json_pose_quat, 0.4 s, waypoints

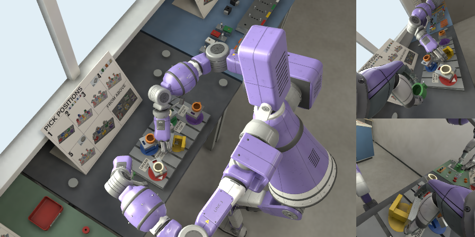R 389 143 74, -21 -12 -97, -38 93 -3, 80, tips 15 -1 125, 23 94 125, 6 94 126, -10 40 66. L 428 380 181, 0 1 -100, -58 81 0, 31, tips 15 -23 124, 24 -68 125, 6 -69 125, -10 -42 56. Base. Camera 32 742 1623, 22 -40 -89, -85 -52 2
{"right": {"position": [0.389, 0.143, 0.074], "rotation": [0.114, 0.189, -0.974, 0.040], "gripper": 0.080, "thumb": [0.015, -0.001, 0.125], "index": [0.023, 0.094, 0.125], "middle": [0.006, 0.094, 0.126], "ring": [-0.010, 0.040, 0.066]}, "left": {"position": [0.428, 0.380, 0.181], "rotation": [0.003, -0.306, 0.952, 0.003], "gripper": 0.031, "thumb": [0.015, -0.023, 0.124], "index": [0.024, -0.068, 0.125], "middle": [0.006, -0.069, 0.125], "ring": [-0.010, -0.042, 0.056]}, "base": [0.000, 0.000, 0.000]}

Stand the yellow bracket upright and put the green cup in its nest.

{"right": {"rotation": [0.110, 0.184, -0.976, 0.038], "gripper": 0.069, "thumb": [0.015, 0.004, 0.125], "index": [0.023, 0.086, 0.125], "middle": [0.006, 0.085, 0.126], "ring": [-0.010, 0.041, 0.065]}, "left": {"position": [0.428, 0.380, 0.180], "gripper": 0.016, "thumb": [0.018, -0.055, 0.112], "index": [0.022, -0.051, 0.120], "middle": [0.006, -0.053, 0.119], "ring": [-0.010, -0.042, 0.057]}, "base": [-0.001, 0.000, 0.000]}
